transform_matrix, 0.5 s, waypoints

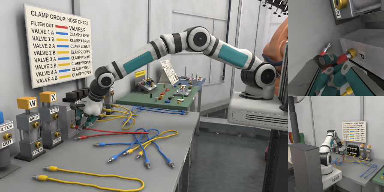R 743 428 56, 47 7 -88, 40 -90 15, 15, tips 0 -9 148, -20 7 93, 16 21 146, -8 7 148, 12 4 124. Base. Camera 123 1132 393, 40 -89 -22, -91 -42 1
matrix: 0.785 0.404 0.469 0.743 0.425 -0.903 0.065 0.428 0.450 0.148 -0.881 0.056; gripper: 0.015; thumb: 0.000 -0.009 0.148; index: -0.020 0.007 0.093; middle: 0.016 0.021 0.146; ring: -0.008 0.007 0.148; little: 0.012 0.004 0.124
base: 0.000 0.000 0.000

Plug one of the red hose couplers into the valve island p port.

matrix: 0.782 0.401 0.477 0.743 0.423 -0.904 0.065 0.426 0.457 0.151 -0.876 0.055; gripper: 0.013; thumb: 0.000 -0.004 0.144; index: -0.020 0.007 0.094; ring: 0.012 0.001 0.137; little: 0.013 0.004 0.124
base: 0.000 0.000 -0.001
